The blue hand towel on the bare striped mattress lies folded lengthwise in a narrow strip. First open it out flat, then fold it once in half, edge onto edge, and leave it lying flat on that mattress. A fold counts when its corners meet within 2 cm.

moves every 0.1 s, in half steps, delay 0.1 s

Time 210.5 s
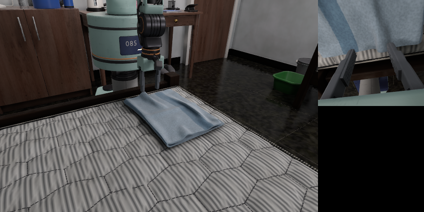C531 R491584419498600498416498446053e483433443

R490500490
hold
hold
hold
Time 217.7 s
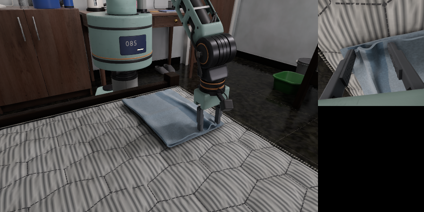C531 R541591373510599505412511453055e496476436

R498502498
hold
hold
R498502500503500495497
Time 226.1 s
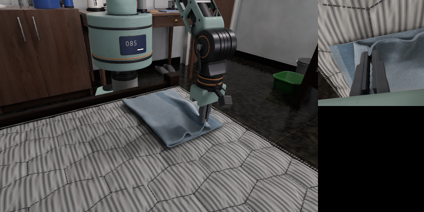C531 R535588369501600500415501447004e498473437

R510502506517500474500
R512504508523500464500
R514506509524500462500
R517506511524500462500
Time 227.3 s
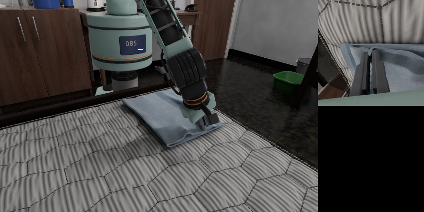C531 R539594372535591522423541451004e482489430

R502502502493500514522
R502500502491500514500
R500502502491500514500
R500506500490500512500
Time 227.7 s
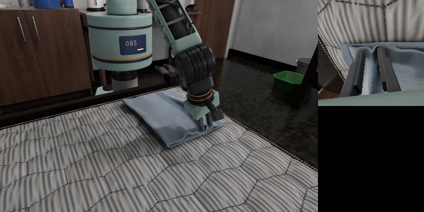C531 R540593372527595517420531449022e487484431

R500502502494500510500
R500502502495500507500
hold
hold
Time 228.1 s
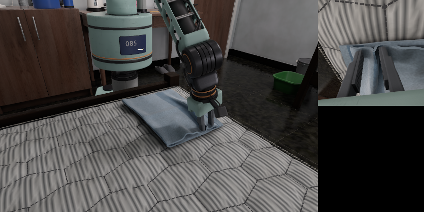C531 R540593372521597513418525448025e489481432

hold
R500502502498500502507
R502502502497500505500
R503504503493500514500
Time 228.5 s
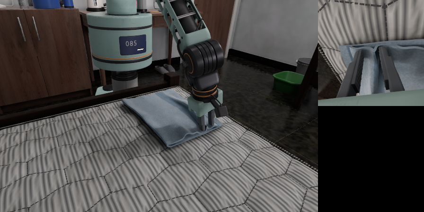C531 R540593372520597512418523448025e490481433

R503506503488500521500
R500510500485500524500
R498510500486500521507
R500508502491500514500
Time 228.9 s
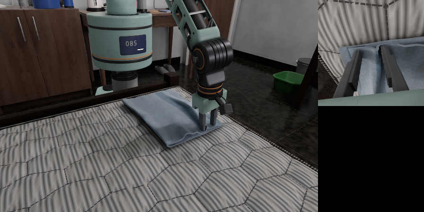C531 R541594373508600505416510447034e498479436

R500506500495500507508
R500504502
R503504503500500500509
R503502505
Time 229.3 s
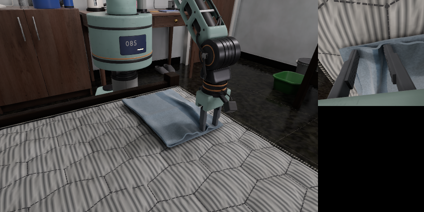C531 R541593373504600502415504447041e500478438

R503504505498500502510
R505504505
R503504503
R503504503
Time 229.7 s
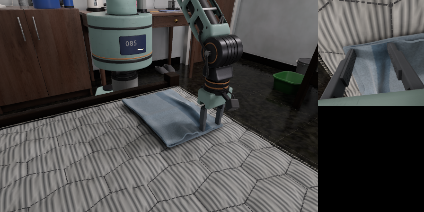C531 R542592374502600501415502447054e501477438

R503504505
hold
hold
hold
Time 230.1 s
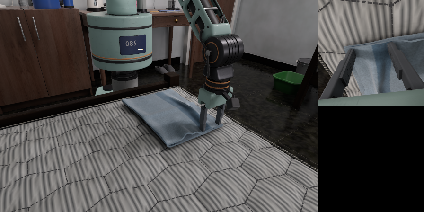C531 R543592374502600501415502447055e502476439

R505504505502500500504
R510504508500500500500
R513504512
R515504511
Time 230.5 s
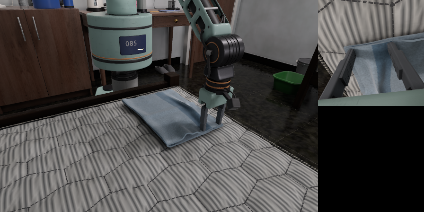C531 R543592374502600500415502447055e503476439

R512504510
R512502510
R508482508
R500462510
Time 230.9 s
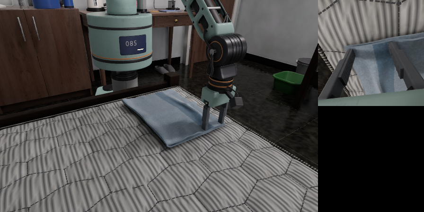C531 R545592375502600500415501447059e503476440

R481452525
R460458544500500500500
R444472560500500502500
R439482565
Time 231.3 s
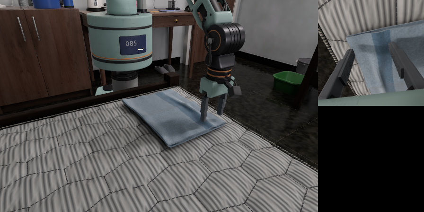C531 R541585381502600500415502447059e502460441

R445488557500500502500
R457492546
R475496528
R488498513
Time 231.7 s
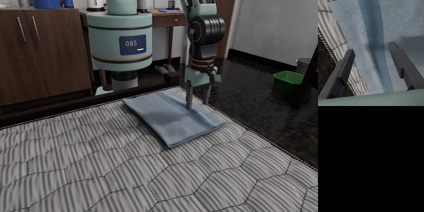C531 R532583391501600500415501447059e499450443

hold
hold
hold
R495512507
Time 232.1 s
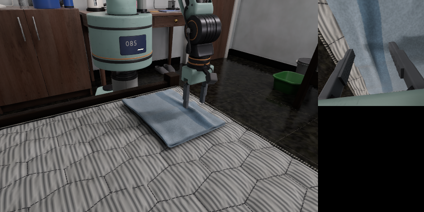C531 R531582391501600500415501447059e499450443

R490524512
R489536517502500498500
R490536512
R494534510502500498500
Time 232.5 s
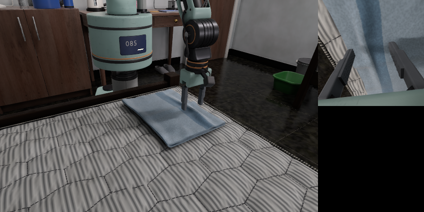C531 R530587393502600501415502447059e499452442

R495530505
R498520500
R500512500500500500506
hold
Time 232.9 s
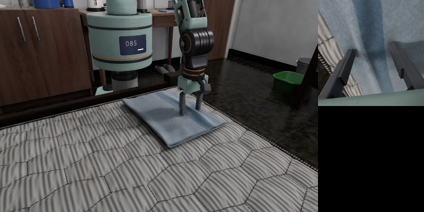C531 R529592394502600501415503447059e499455441

R500502502500500500511
R502502502
R503504503
hold
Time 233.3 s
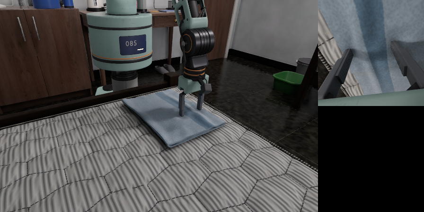C531 R530591394502600501415502447067e499455441

R503504503
hold
hold
R503484503
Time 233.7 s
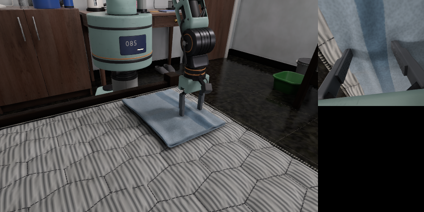C531 R530591394502600501415502447069e499455441

R501460506500500500503
R495430515
R487408525500500500504
R480400541
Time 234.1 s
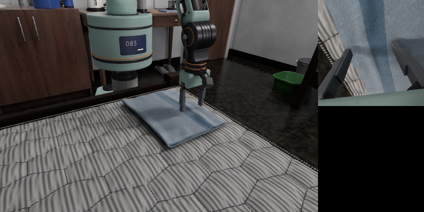C531 R530583396502600501415502447070e498445444

R475398553500500500507
R473400561
R471402562500500502500
R471406562
